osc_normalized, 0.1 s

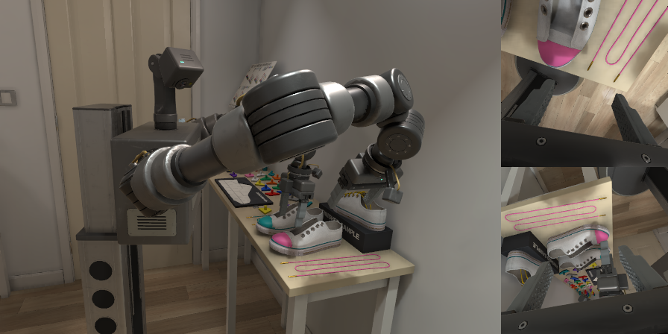R 507 -243 264, -14 55 -82, -97 -24 0, 85. L 411 -56 141, -13 -5 -99, 38 -92 0, 74. Base. Camera 228 -906 507, 7 97 -25, 100 -6 4

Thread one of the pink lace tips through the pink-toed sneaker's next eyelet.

[0.000, 0.000, 0.000, 0.000, 0.000, 0.000, 0.06, 0.016, -0.015, -0.106, 0.013, -0.040, -0.027, 0.27, 0.000, 0.000, 0.000]
